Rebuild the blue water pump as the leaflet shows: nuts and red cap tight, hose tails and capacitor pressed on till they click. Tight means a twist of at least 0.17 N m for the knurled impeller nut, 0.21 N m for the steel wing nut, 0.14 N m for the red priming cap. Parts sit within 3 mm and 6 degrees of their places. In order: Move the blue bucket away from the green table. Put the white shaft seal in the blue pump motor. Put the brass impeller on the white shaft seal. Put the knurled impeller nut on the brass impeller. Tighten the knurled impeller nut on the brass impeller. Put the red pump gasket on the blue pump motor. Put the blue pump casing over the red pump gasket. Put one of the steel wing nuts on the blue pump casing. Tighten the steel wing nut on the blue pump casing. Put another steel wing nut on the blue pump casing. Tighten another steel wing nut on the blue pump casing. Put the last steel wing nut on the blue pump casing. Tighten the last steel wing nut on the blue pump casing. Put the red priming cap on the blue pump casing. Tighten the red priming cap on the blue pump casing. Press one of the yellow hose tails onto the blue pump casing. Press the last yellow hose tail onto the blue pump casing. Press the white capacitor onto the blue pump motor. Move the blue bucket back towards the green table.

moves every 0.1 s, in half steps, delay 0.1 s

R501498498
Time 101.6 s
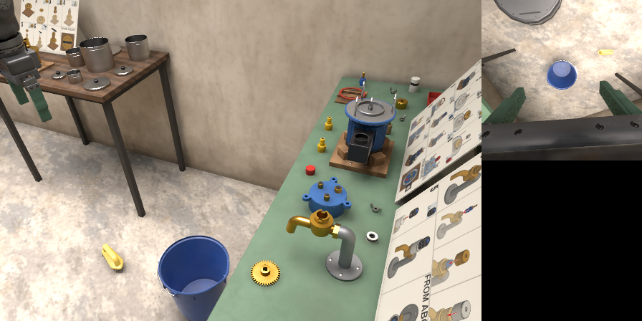C538 R383595426500600500427500568110e360501344

R501502498
R501514498e500514500
R501528498e500530500
R501540498e500540500
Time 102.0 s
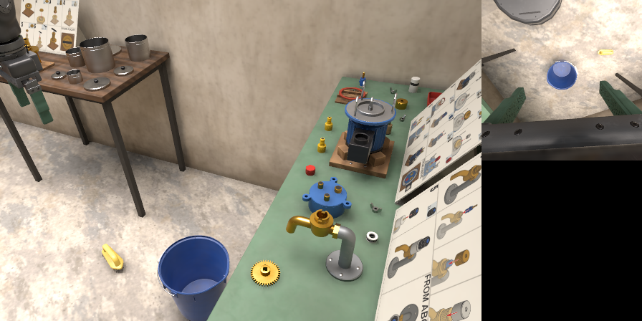C538 R383599426500600500427500568110e360504344

R501550498e501542503
R501550498e501542503
R501542498e500542500
R499538497e501542498
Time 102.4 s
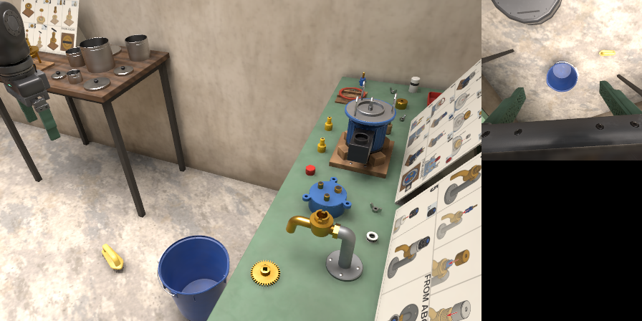C538 R383609426500600500427500568110e360514345

R499538497e501542498
R501540498e500542500
R501540498e500542500
R501542498e500542500
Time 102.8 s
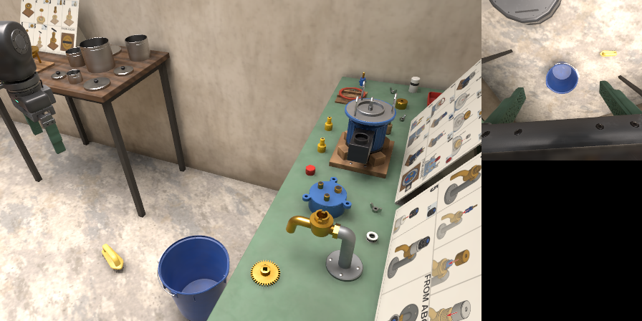C538 R383618426500600500427500568110e360523344

R501540498e500542500
R501540498e500542500
R500534500e499540497
R500520500e499534496
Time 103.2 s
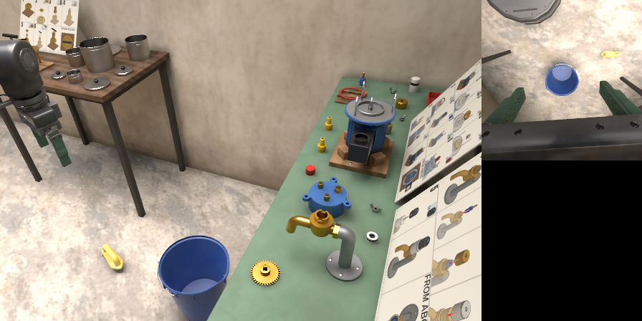C538 R383627426500600500427500568110e360532344

R501506498
hold
hold
hold
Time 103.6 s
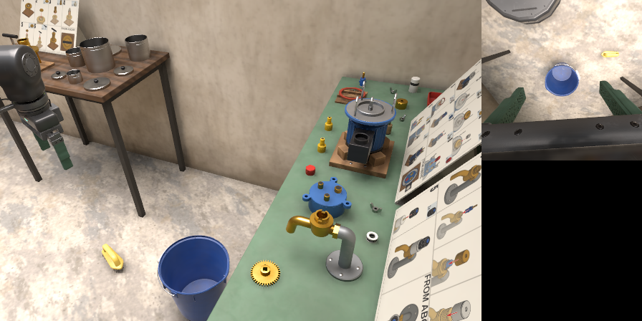C538 R383627426500600500427500568110e360534344

hold
R508514501502500501500
R518530502
R530550504503502503500
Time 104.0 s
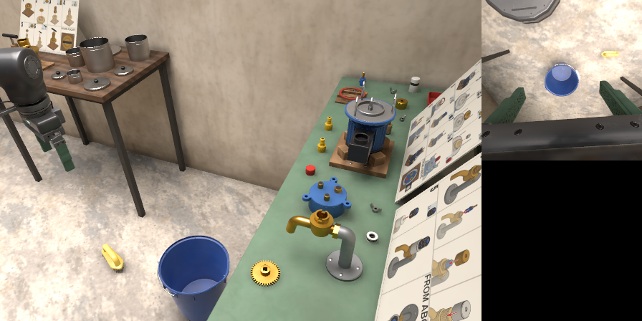C538 R385631427500600501427499568110e361534345

R540568505503506503500
R552588507501510503500
R560600510501512503500
R563604508504512501500
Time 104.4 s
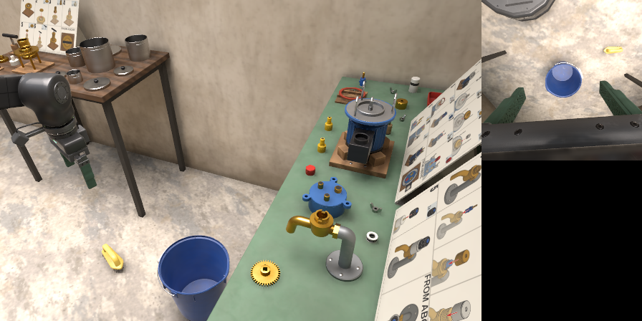C538 R396649429497600502431497572110e366538357

R562600510504514501500
R562598510504514501500
R562600510504514501460
R563600508504514501460
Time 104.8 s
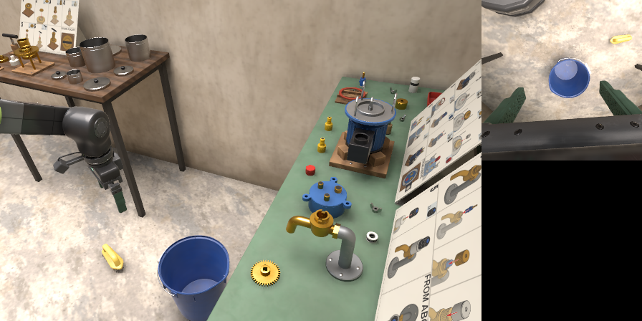C538 R409671431496600504439494579110e376547372

R565602507502514501460
R565604507503514499500
R564604509504516499500
R562606510504516501464
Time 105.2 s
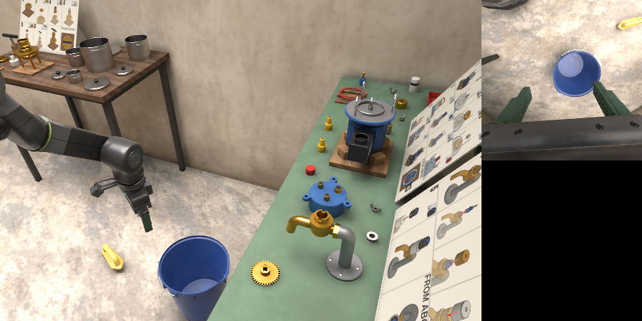C538 R423694433496600506448492585071e389562386

R562606510504514501500
R559606507504514499500
R556604504504514499500
R552606507504512501500
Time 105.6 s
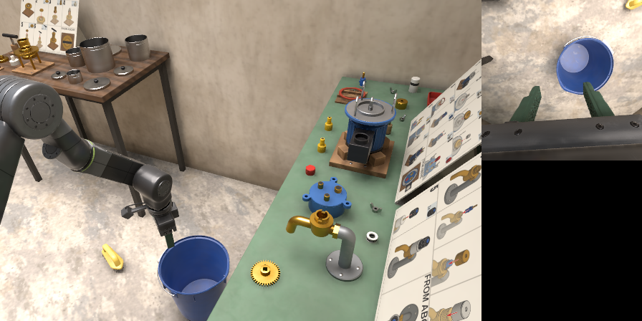C538 R436718435495599509458490590055e402580396

R549608512504510501500
R542610514
R533612513504502499500
R528614516
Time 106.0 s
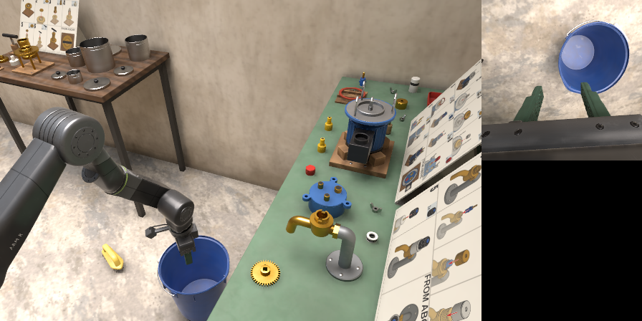C538 R446742437495599511462488592055e412602403

R522616516504500501500
R516618514
R511618512
R502608513
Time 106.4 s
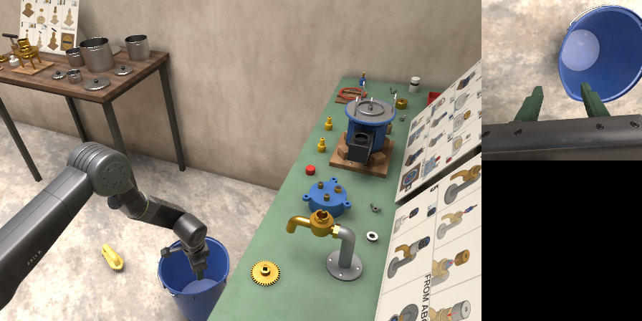C538 R450768441494599512462486592055e417628407

R496596513
R495580509
R496564507
R498544506
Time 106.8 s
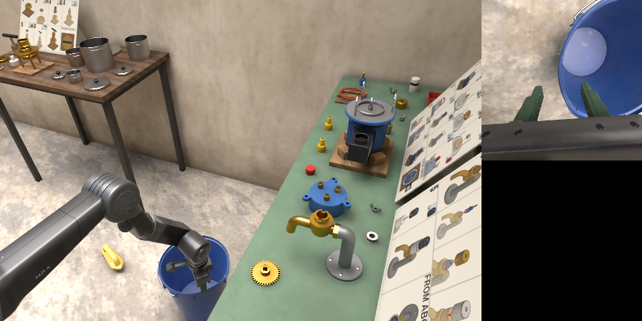C538 R449786443494599512462486592055e416647408

R499530504
R499514502
hold
R500498500
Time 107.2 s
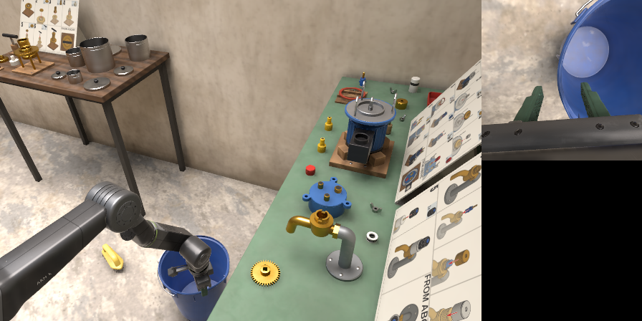C538 R449791444494599513462486592055e416652408

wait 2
R500504500
R500508500
R500510500
R499508502
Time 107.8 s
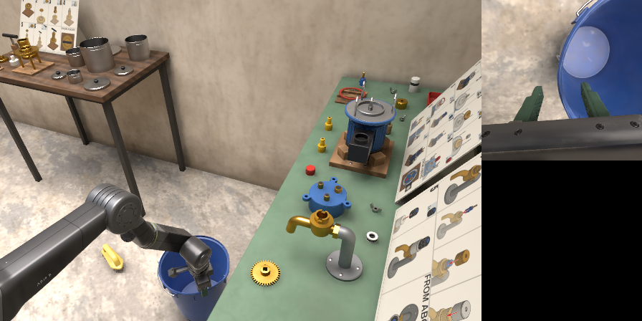C538 R449792444494599513462486592055e415654407

R499508502
R500510500
R500510500
R499508502
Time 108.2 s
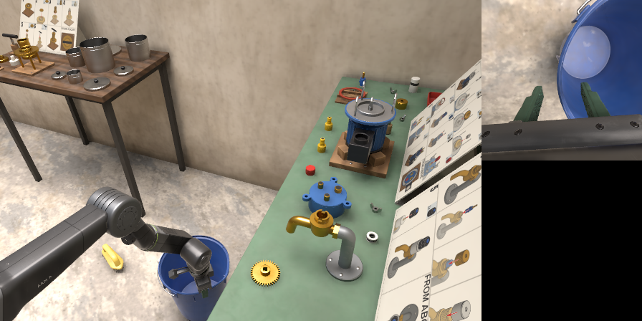C538 R449795444494599513462486592055e415656407

R499508502
R500510500
R500510500
R499510502
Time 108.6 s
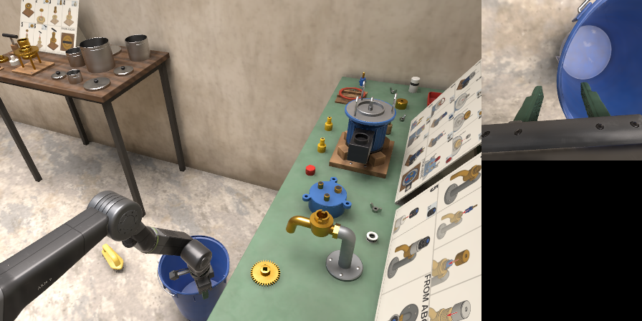C538 R449797444494599513462486592055e415659407

R497510501
R500510500
R500508500
R500508500
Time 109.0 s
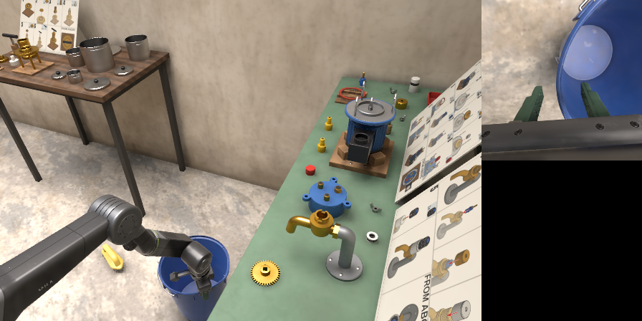C538 R449799445494599513462486592055e414662406

R497508501
R499510502
R499508502
R500508500
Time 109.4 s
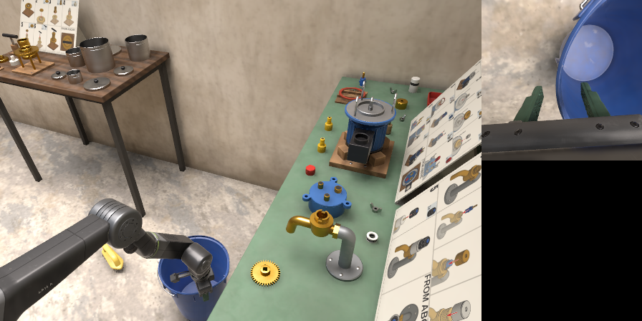C538 R449802445494599513462486592055e414665406

R500508500
R500510500
R500510500
R497510501
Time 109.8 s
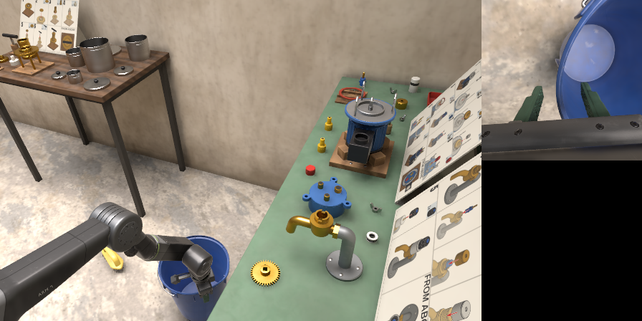C538 R449804445494599513462486592055e413668405

R499508502
R500510500
R500510500
R500508500501502498500
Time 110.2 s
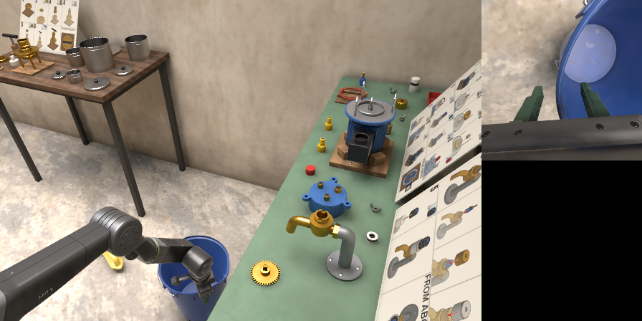C538 R449807446494599513462486592055e413671405

R497508501
R497510501500500500500
R499510502
R500508500
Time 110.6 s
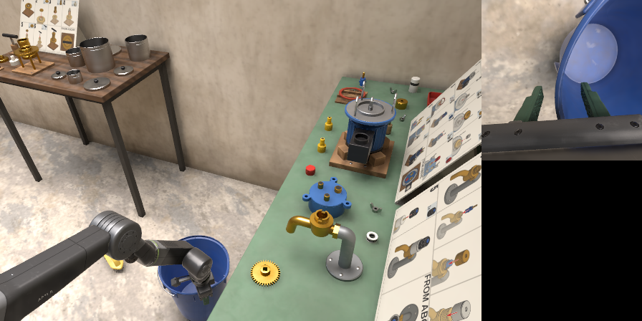C538 R448809446495599513463486592055e412674404

R500504500
R500500500
hold
hold
hold
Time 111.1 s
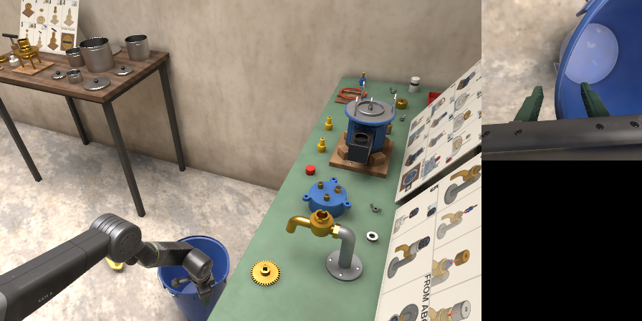C538 R448810446495599513463486592055e411675404

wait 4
R499496497500500500460
R499496497500500500460
R501498498500500500460
hold
R500498500
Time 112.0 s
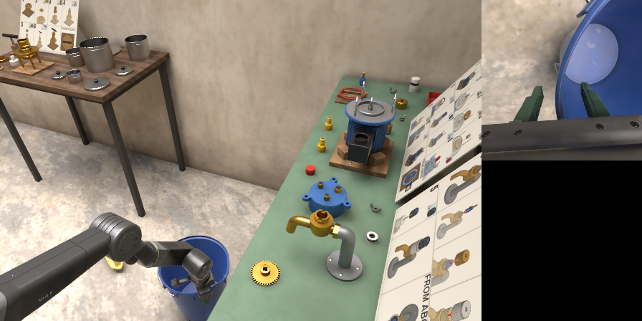C538 R448809446495599512463486592052e412675404

R500498500500500500460
hold
hold
hold
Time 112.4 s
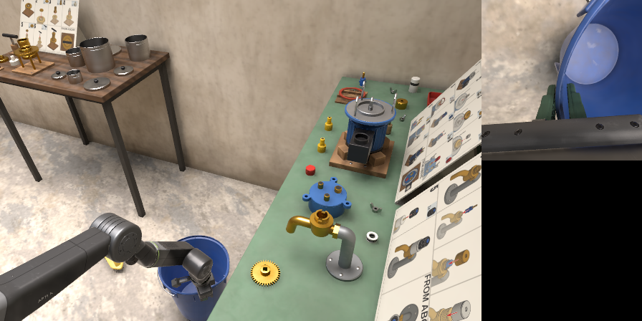C538 R448809446494599512463486592015e412675404

hold
R500496500
R500492500
R501488498
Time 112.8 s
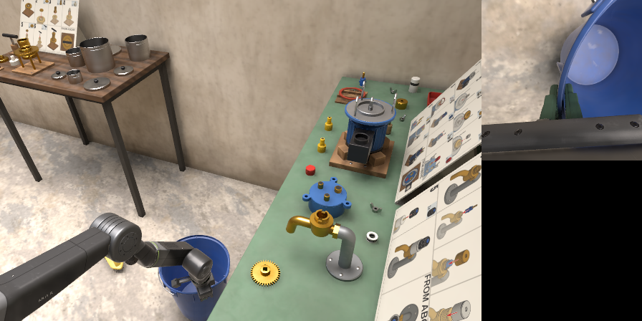C538 R448809446495599513462486592009e412674404

R501486498
R500486500
R499484502
R499484502
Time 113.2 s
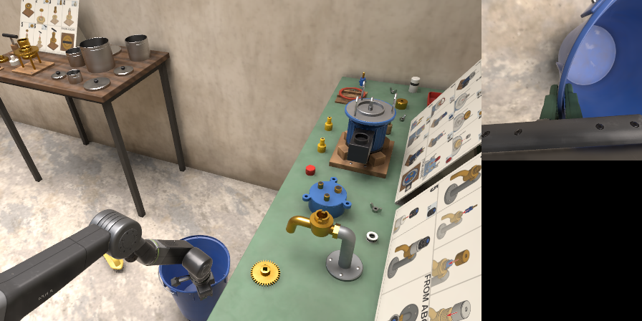C538 R448807446495599512463487592008e412671405

R498484499
R499484497
R501484498
R499484497
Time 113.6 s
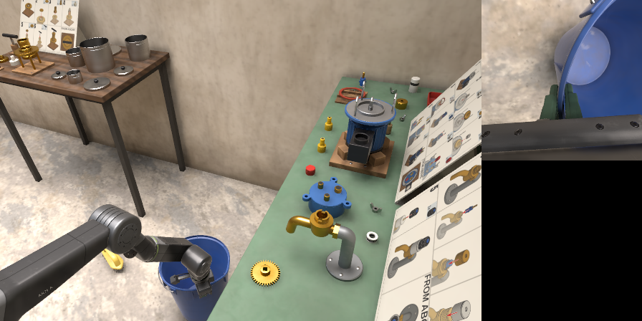C538 R448804446495599512463487592008e413667406

R499484497
R499484502
R501484503
R501484503
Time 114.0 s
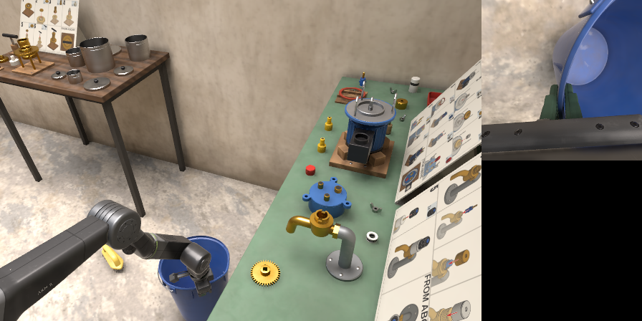C538 R448802445495599511462488592008e413665407

R500486500
R500484500506500502500
R499482502
R499482502
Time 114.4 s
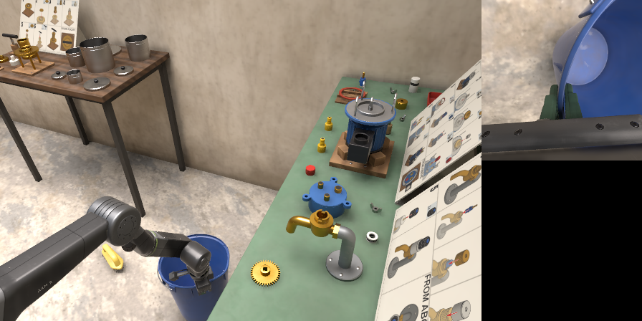C538 R448799445495599512462487592008e413661407

R498490499
R500494500506500502500
hold
hold
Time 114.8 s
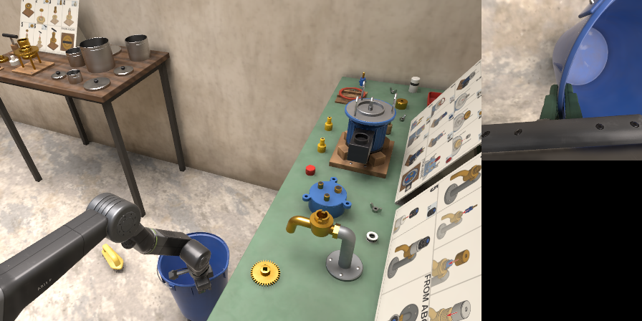C538 R448798445495599513463486592008e414660407

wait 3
R499496502
hold
hold
R487492502506500502500
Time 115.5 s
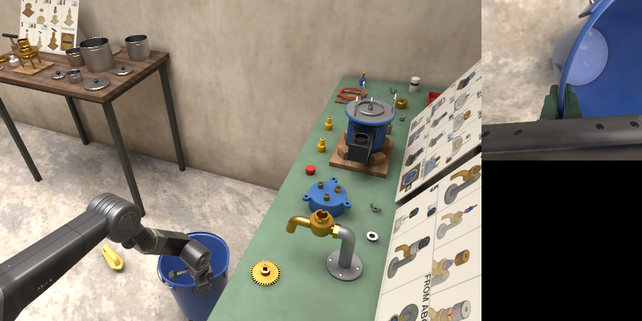C538 R448798446495599513463486592008e414660407

R472488501509500503500
R457482502509500505500
R442480502509500505500
R425478502509500505500
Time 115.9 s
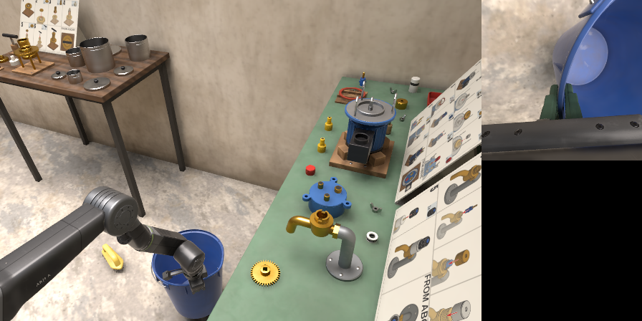C538 R440795446493598518463481591008e411654410

R414478498509500505500
R408480497507498504500
R406482496507498504500
R404484497
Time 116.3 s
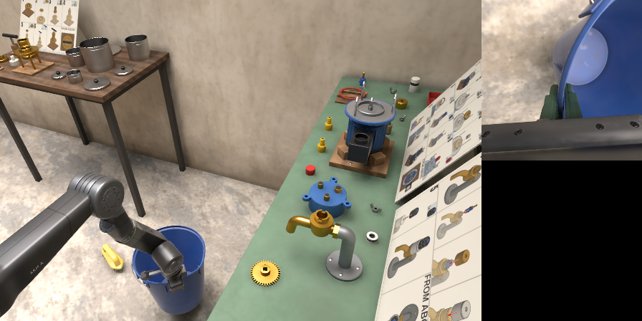C538 R420792446491597522463477590008e402646416

R403486499
R404492497503500503500
R408494497
R410494497
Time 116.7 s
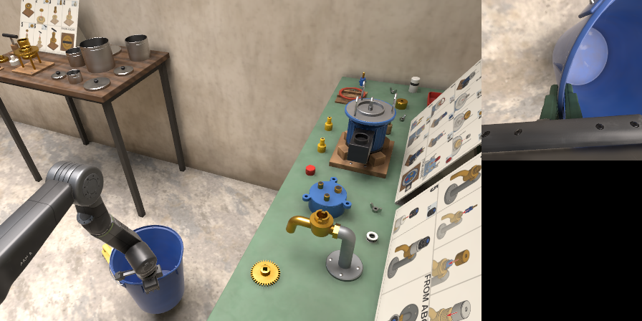C538 R400791445491597523464476590008e388642421

R411494500
R418496500
R429496499
R442496502
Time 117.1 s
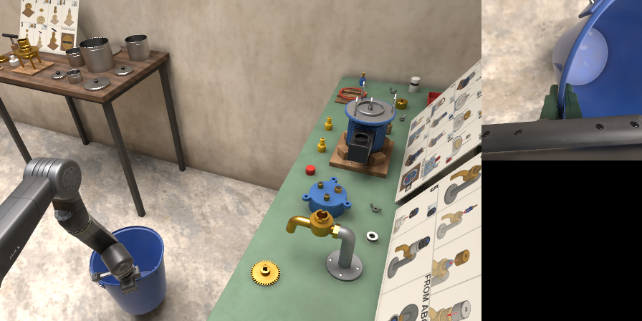C538 R382791445491597522463476590008e374641424

R453496503
R465496503
R476496502
R488496504
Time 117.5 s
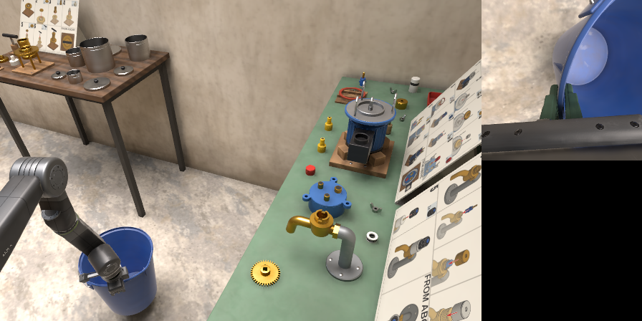C538 R374791444491597522463476590008e367640425

hold
hold
hold
R499494504
B501500500
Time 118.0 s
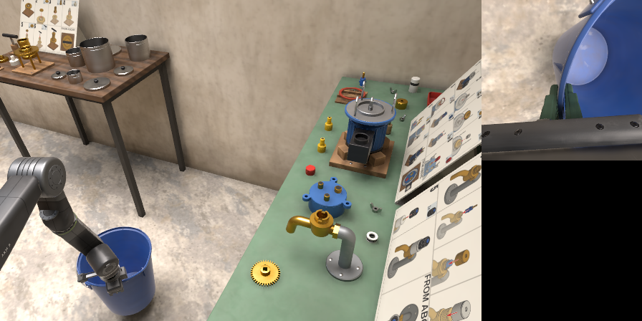C538 R374791444491597522463476590008e367640425

B506502500
B512503500
B519505500
B526507500
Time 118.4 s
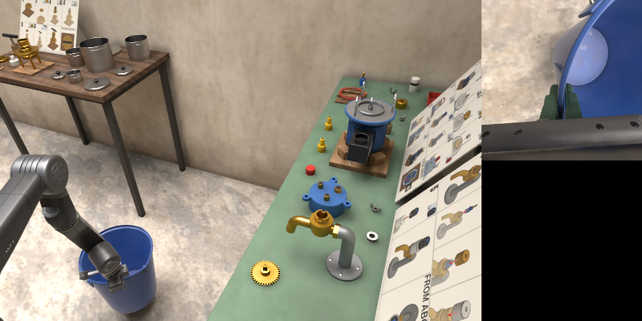C538 R376790449491597522463476590008e369640429

B532509500
B537510500
B542511500
B548513500
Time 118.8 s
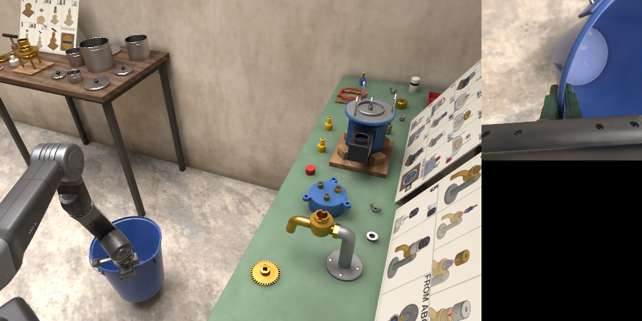C538 R383790463491597522463476590008e376640443

B553514500
B557515500
B560516500
B563517500
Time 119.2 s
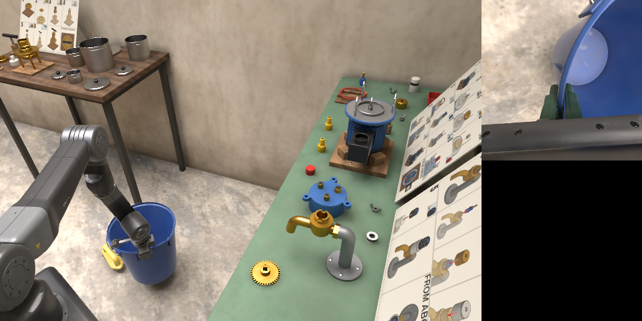C538 R395790485491597522463476590008e388640466

B566518500
B568518499
B570519499
B571519500
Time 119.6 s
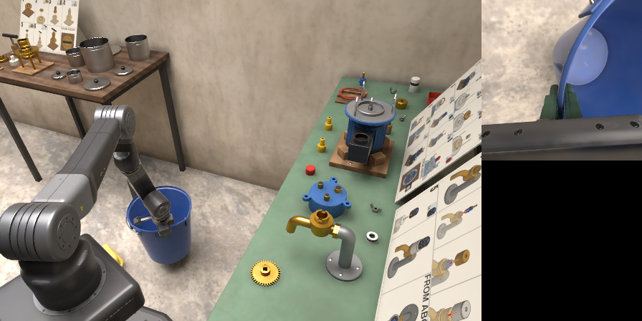C538 R409790512491597522464476590008e402640493

B571519500
B570519500
B569519500
B567518500
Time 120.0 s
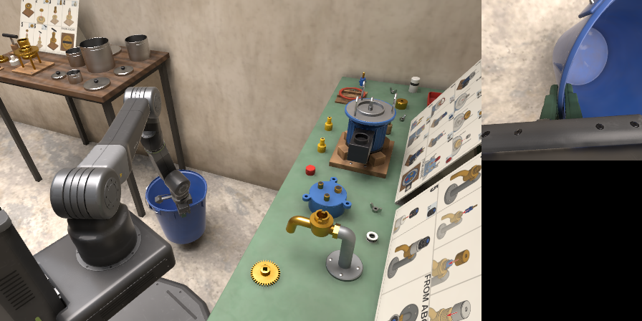C538 R424790540491597522464476590008e417640521

B565517500
B562517500
B559516500
B555515500
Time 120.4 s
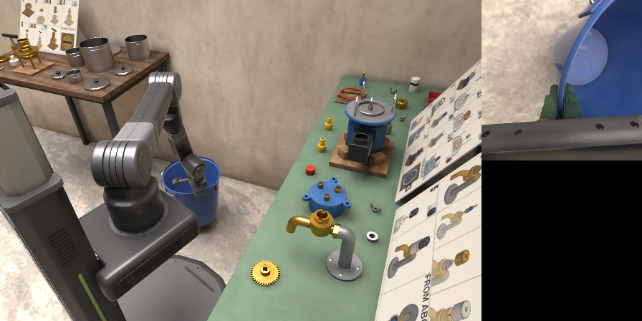C538 R437790565491597522464476590008e430640546

B551513500
B546512500
B541511500
B535510500
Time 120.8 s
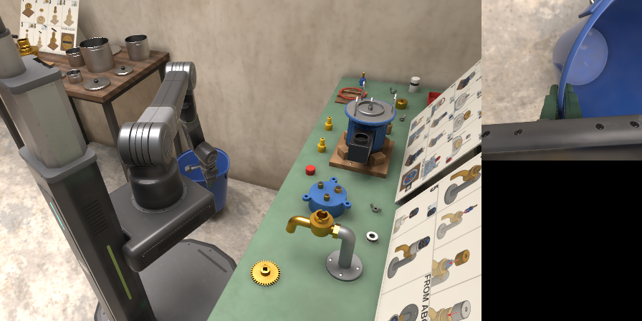C538 R447790584491597522464476590008e440640564

B529508500
B522506500
B516504500
B510503500
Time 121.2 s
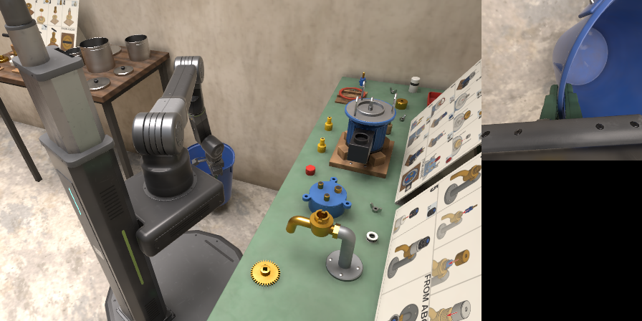C538 R452790593491597522464476590008e445640574

hold
hold
hold
hold
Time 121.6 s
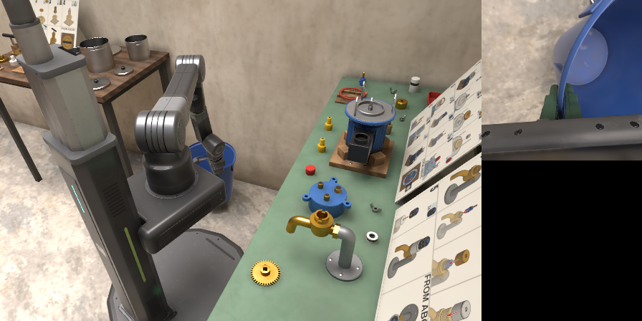C538 R452790594491597522463476590008e445640575

R498498499
R490502505
R480510516
R468522527
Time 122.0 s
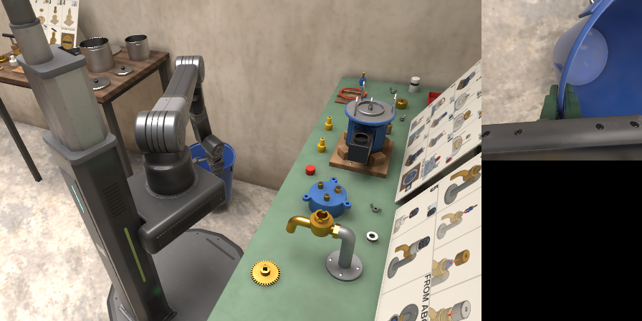C538 R450792595491597522464476590008e443642575

R461534529
R466542525
R475546517
R488540511
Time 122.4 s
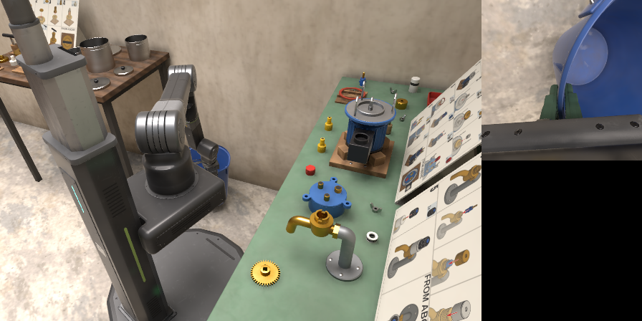C538 R444801599491597522464476590008e436652574

R496530507
R501520504
R499512504
R499508504
